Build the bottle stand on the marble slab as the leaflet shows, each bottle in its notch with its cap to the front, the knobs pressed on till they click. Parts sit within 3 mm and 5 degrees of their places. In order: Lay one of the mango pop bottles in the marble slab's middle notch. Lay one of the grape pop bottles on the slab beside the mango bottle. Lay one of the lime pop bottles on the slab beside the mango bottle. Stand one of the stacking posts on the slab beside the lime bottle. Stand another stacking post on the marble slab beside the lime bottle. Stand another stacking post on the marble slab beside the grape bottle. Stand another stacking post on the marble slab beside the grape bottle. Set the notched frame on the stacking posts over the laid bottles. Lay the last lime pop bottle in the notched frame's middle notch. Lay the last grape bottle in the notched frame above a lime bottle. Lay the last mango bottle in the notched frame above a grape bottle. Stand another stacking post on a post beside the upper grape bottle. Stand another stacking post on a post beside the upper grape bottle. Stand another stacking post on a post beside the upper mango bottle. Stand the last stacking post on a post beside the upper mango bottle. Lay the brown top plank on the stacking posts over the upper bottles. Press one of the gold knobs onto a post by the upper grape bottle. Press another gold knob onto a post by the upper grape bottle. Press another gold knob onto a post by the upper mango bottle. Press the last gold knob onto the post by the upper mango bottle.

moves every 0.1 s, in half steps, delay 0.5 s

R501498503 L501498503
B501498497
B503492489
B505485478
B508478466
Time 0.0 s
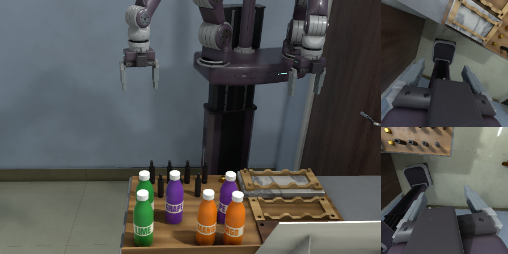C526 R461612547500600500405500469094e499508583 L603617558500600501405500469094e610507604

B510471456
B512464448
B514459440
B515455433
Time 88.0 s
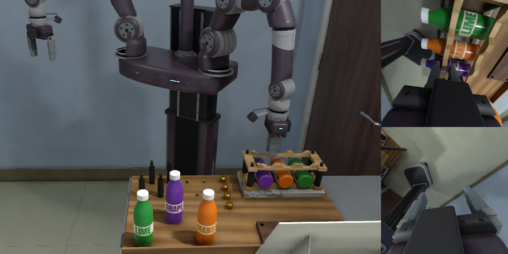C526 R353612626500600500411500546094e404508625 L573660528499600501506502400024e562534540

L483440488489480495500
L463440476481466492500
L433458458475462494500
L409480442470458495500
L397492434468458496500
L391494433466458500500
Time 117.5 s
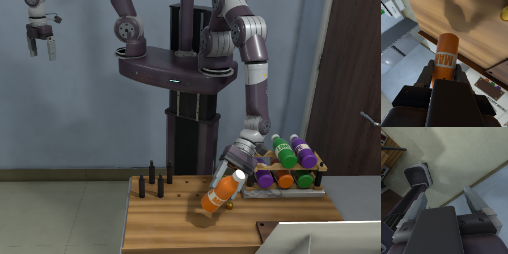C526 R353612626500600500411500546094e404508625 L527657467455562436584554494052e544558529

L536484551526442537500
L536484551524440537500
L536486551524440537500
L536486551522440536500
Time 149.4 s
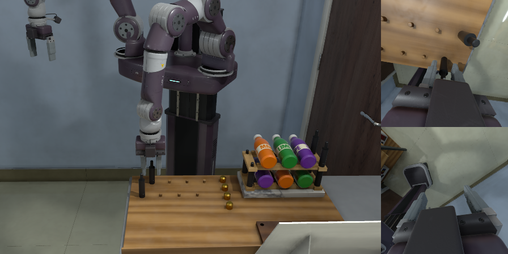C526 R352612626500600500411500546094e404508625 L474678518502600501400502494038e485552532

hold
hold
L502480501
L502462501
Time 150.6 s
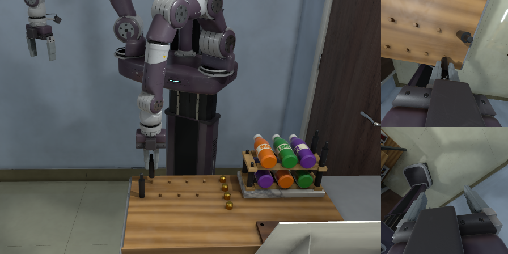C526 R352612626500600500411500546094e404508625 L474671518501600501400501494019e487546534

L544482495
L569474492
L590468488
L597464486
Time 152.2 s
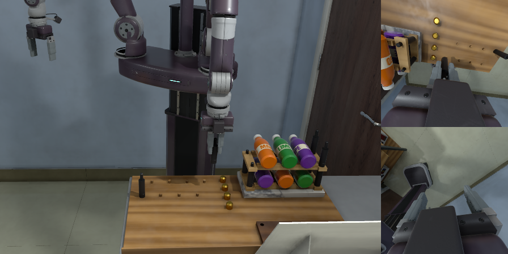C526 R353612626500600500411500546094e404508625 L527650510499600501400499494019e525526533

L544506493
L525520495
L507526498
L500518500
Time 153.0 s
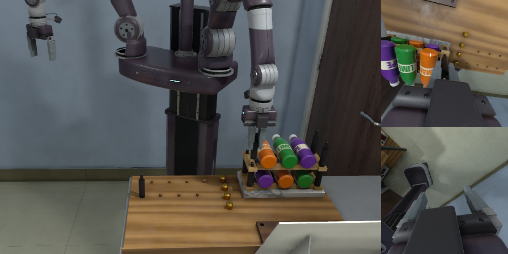C526 R353612626500600500411500546094e404508625 L555644507500600501400500494019e543523537

hold
L500500500
L500502500
L500506500
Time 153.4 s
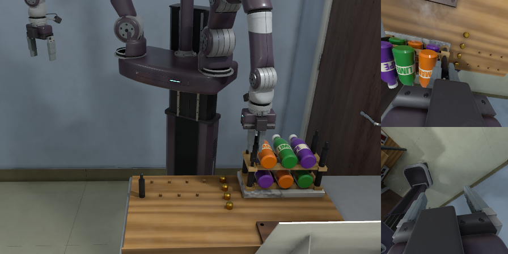C526 R353612626500600500411500546094e404508625 L554645507500600501400500494019e543525535

L502508501
L502508501
L499508502
L499510502
L502510501
L502508501
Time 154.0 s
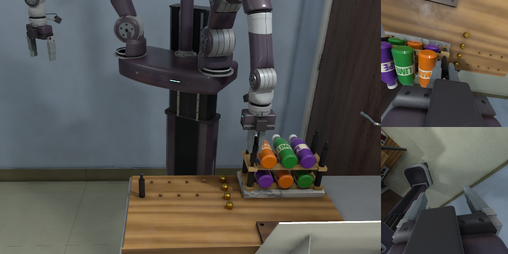C526 R353612626500600500411500546094e404508625 L554646506500600501400500494019e543525535

L500506500500498500515
L500504500500500500509
hold
hold
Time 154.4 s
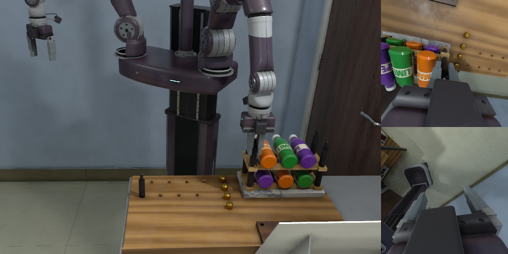C526 R353612626500600500411500546094e404508625 L554648507500600501400500494019e544527534

hold
hold
L502478501
L499454502
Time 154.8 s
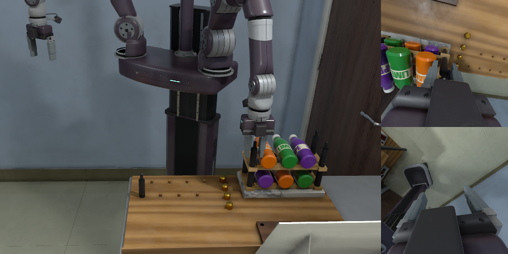C526 R353612626500600500411500546094e404508625 L554650506500600501400500494027e544528533

L493430502
L480418502
L456438499
L432472496
L414504492
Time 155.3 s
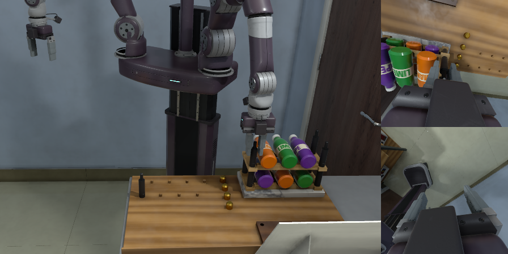C526 R353612626500600500411500546094e404508625 L554647506500600501400500494028e544527534

L404526491501498503500
L402538491
L402540491
L402538492
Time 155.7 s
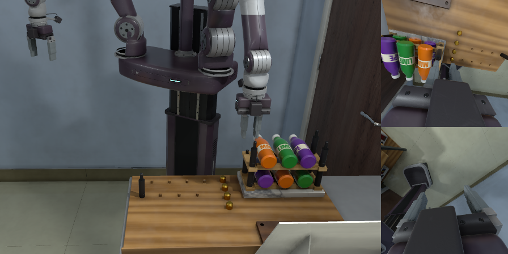C526 R353612627500600500411500546094e404508625 L547633506501600501400501494028e538517542

L401538494499502504510
L402538492
L402538492
L402538492
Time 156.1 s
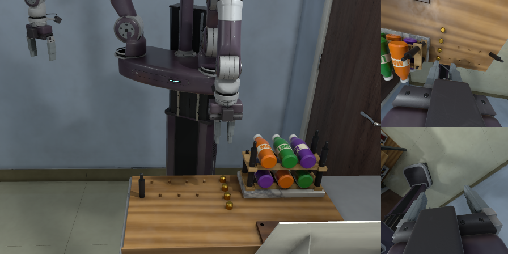C526 R353612626500600500411500546094e404508625 L527639504501600502400501493028e528519539

L402538492
L402536492
L404536493
L411534495
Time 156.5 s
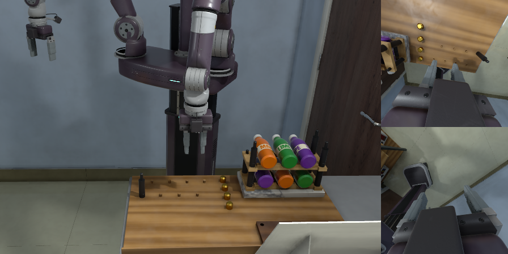C526 R353612626500600500411500546094e404508625 L505647502501600502400501494038e515526533

L424530495
L445522495
L465514498499500502500
L485508502
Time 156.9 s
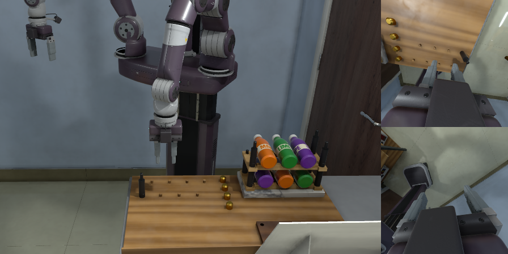C526 R352612626500600500411500546094e404508625 L484655500501600502400502494038e500534529

hold
L502500501
hold
L502502501
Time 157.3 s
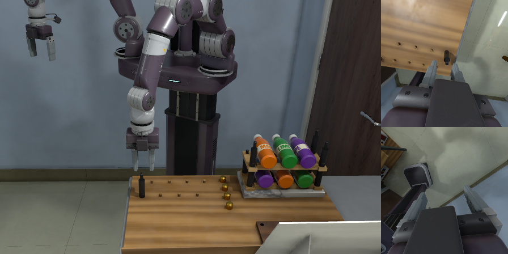C526 R352612626500600500411500546094e404508625 L469661499501600501400501494038e490543528

L502518501
L502536501
L502552501
L503558503
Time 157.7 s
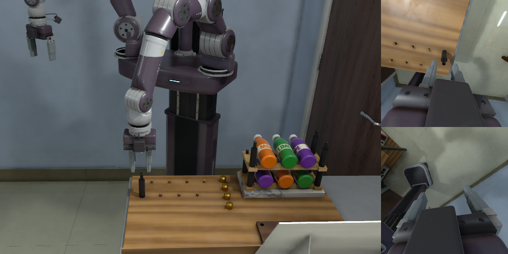C526 R352612626500600500411500546094e404508625 L467662499501600501400501494038e488544528

L503548503
L502532501
L502516501
hold
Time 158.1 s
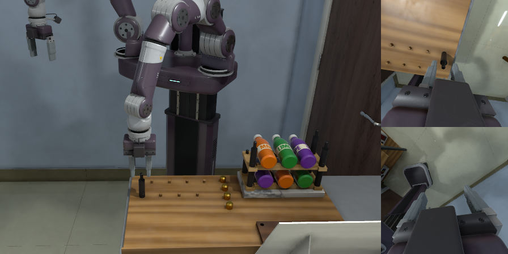C526 R352612626500600500411500546094e404508625 L467668499501600501400501494038e487548526

L504498501
L504498501500500500462
hold
hold
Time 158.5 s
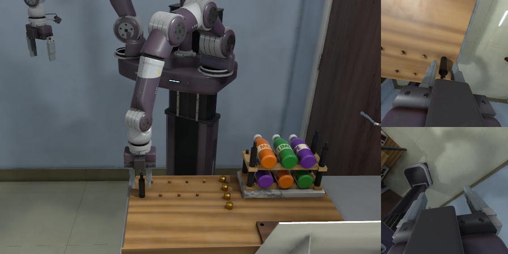C526 R352612626500600500411500546094e404508625 L467678499501600502400501494038e485557524

hold
hold
hold
L502480501
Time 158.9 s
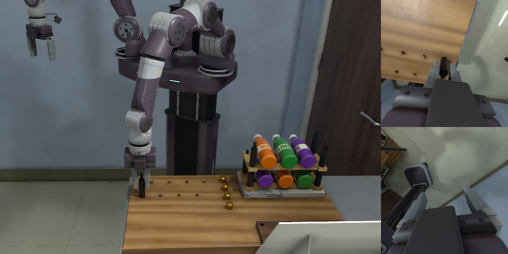C526 R352612626500600500411500546094e404508625 L467678499501600501400501494019e485557524

L502462501
L504464501
L503476503
L502488501
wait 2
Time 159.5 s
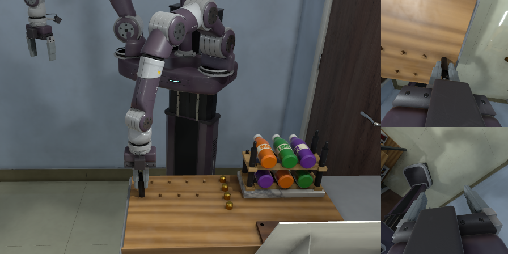C526 R352612626500600500411500546094e404508625 L467677499501600501400501494019e486556524

hold
L520492508
L541484515
L565476520
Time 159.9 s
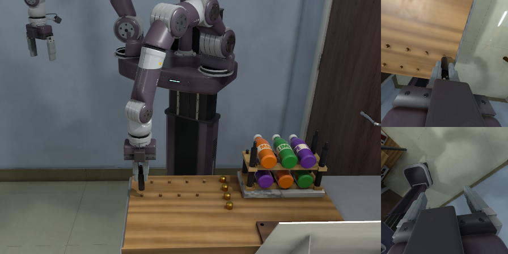C526 R352612626500600500411500546094e404508625 L467671499501600501400501494019e486551525

L585470524
L592466527
L594466529
L593468531
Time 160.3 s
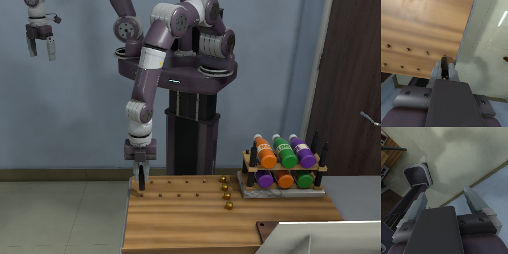C526 R352612626500600500411500546094e404508625 L469670500501600501400501494019e487550526

L595468532
L595466530
L595466530
L594468529
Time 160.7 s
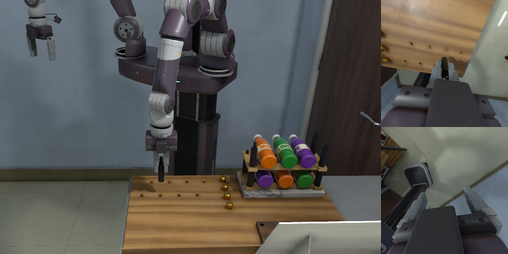C526 R352612626500600500411500546094e404508625 L485664504500600501400500494019e498541527

L594468529
L594466529501500498500
L593466531
L593466531
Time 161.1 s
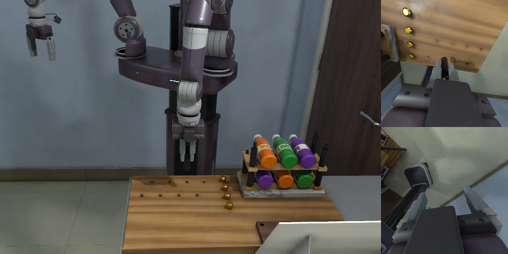C526 R352612626500600500411500546094e404508625 L505657511500600501400500494019e511532530

L594466529
L588470527
L578474524
L561490519
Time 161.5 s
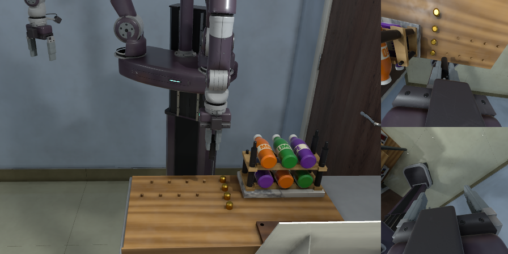C526 R353612626500600500411500546094e404508625 L525649517499600501400499494019e526524536

L540510512
L522522505
L506524500
L501514498500500500500
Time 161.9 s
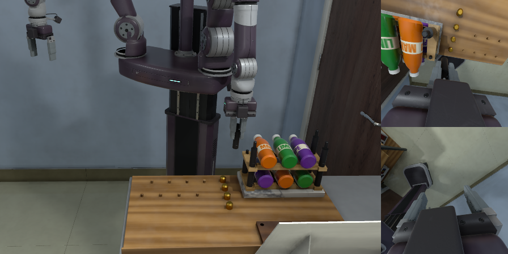C526 R353612626500600500411500546094e404508625 L544642524499600500400499494019e538518545

L500504500
hold
hold
L500500500
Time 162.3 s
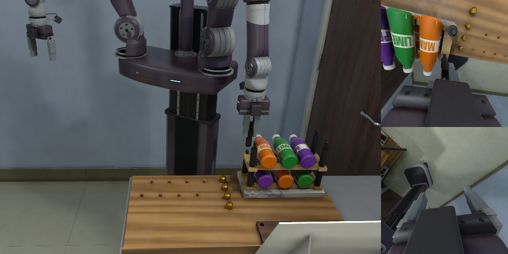C526 R353612626500600500411500546094e404508625 L553643527499600501400499494019e544519545

L498500499
L498502499
L500506500
L502510501
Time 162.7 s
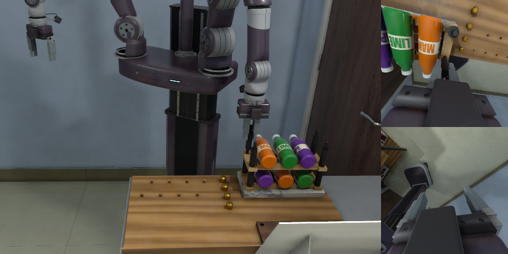C526 R353612626500600500411500546094e404508625 L553645526499600501400499494019e545520544

L502510501
L500508500
L500508500
L502508501
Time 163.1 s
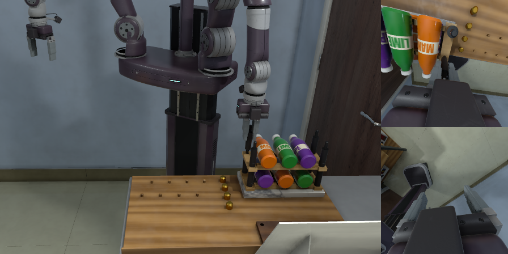C526 R353612626500600500411500546094e404508625 L553646526499600501400499494019e544521544

L502508501
L500508500500500500515
L500504500501500498509
hold
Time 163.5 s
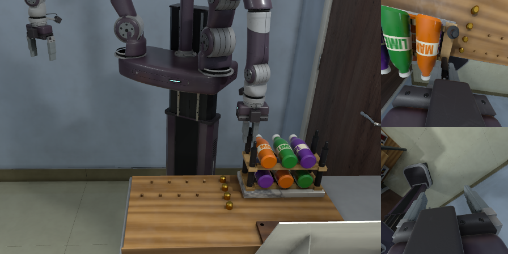C526 R353612626500600500411500546094e404508625 L553648526499600501400499494019e545522542

hold
hold
hold
L502478501
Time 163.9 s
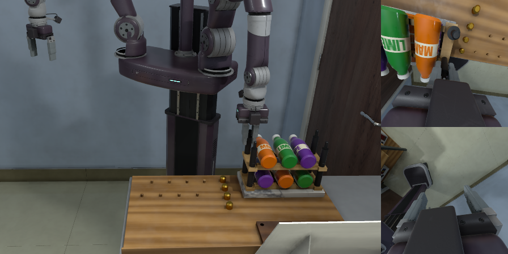C526 R353612626500600500411500546094e404508625 L553650526499600501400499494033e546524541

L502452501499498502500
L503422497499480502500
L507406490500460500500
L518422470500446500500
L527454446500438500500
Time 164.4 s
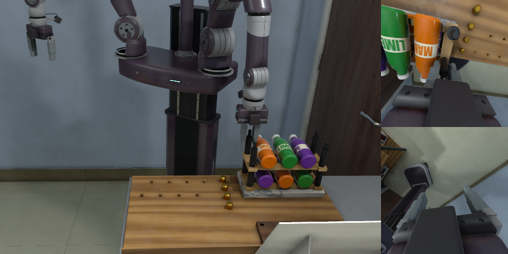C526 R353612626500600500411500546094e404508625 L553650526500600501400500494028e546524540

L540500420502438501500
L548536406502442501500
L549556402500446500500
L549562404498450499506
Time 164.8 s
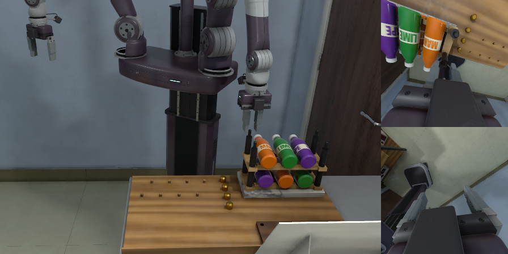C526 R353612626500600500411500546094e404508625 L554635525500600501402500479028e541513551

L547564408498452499500
L545564409496452499500
L545564409496452499500
L547564408496452499500
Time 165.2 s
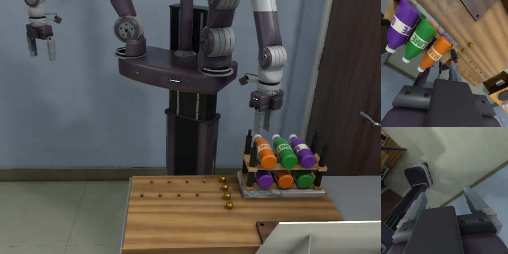C526 R353612627500600500411500546094e404508625 L561633510499600502422501437028e545517543

L547566408496452499500
L544564411496454499500
L539556422496460499500
L533546435497466497500
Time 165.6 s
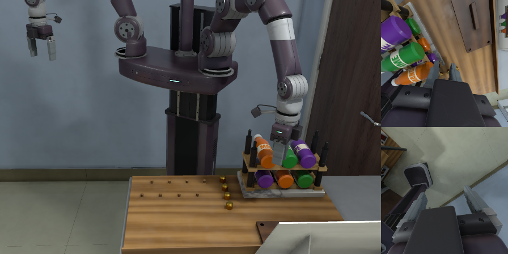C526 R353612626500600500411500546094e404508625 L572647489499600503451502413028e553534526

L525532453497474497500
L515522471496484499500
L509510486496492499500
hold
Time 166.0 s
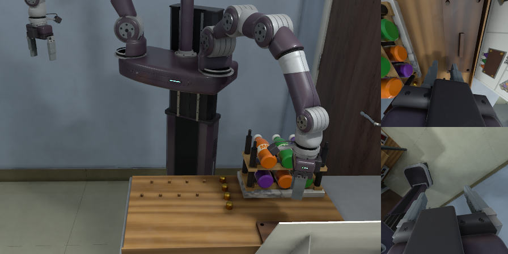C526 R353612626500600500411500546094e404508625 L581662469498600502485502401034e559557514

hold
hold
hold
hold
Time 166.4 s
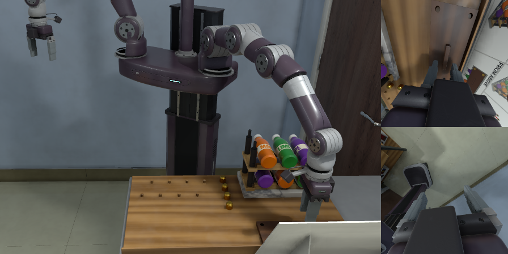C526 R353612626500600500411500546094e404508625 L587670459498600502504502400034e561575510

L499498502
hold
hold
L499516504
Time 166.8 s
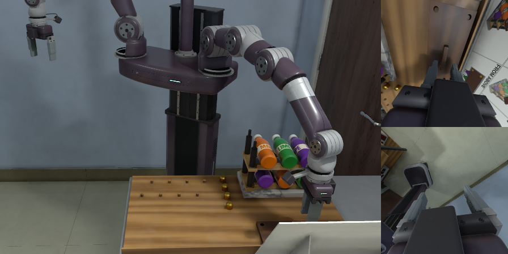C526 R353612626500600500411500546094e404508625 L587671458499600501506501400034e561575510

L499534504
L499546502502500501500
L501550503
L501544503
L499528502
L499512502
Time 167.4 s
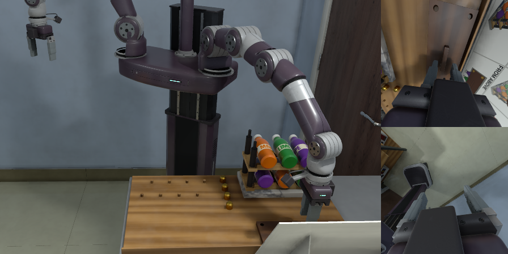C526 R353612626500600500411500546094e404508625 L587673458499600501506501400034e561577510

hold
hold
L500498500498500499466
hold
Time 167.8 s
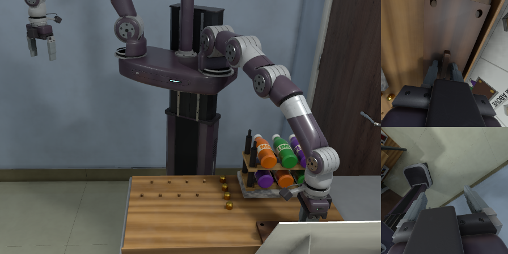C526 R353612626500600500411500546094e404508625 L587683458498600502506502400034e561588510

hold
hold
hold
hold
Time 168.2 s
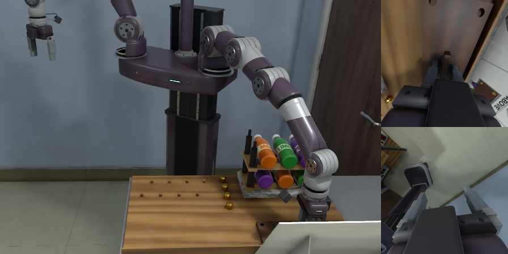C526 R353612626500600500411500546094e404508625 L587684458499600502506502400034e561590510

L501478503
L501460503
L499460502
L499472504
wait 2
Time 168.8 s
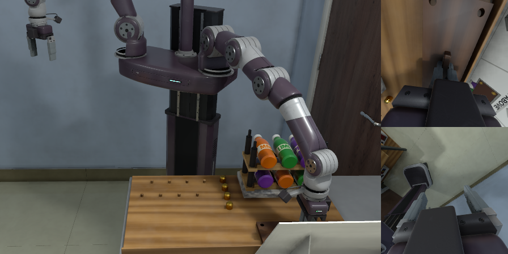C526 R353612626500600500411500546094e404508625 L587684458499600501506501400014e561590510

hold
L499496502
L499492504
Re501500498 L499476510e503464497
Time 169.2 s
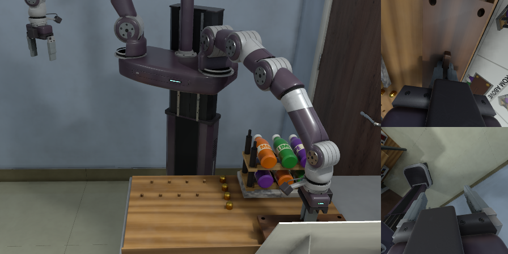C526 R353612626500600500411500546094e404508625 L587678458499600501506501400014e561582510

Re502500501 L498456518e505434497
Re500502500 L497428529e505408506
Re500502500 L496410541e501394517
Re500502500 L495404549e498392527
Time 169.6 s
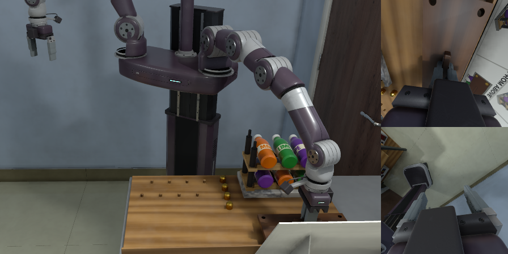C526 R353612626500600500411500546094e404508625 L587678458499600501506501400014e561582510

L495408557e496398534
Re498500499 L495412563e494402540
L493416569
L494422574
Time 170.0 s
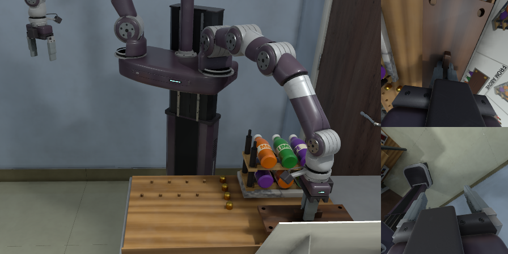C526 R353612626500600500411500546094e404508625 L587672460499600501506501400014e562568510

L494428580
L492434586
L491442589
L492448594
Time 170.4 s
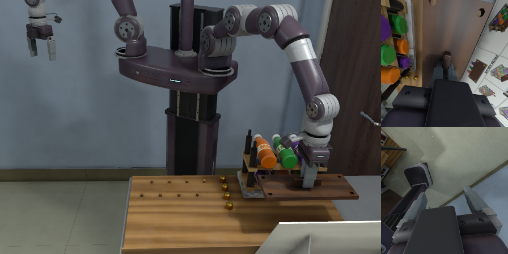C526 R353612626500600500411500546094e404508625 L586649473499600500506500400014e561544518

L491456596504500501500
L493466590
L493480584
L496510561
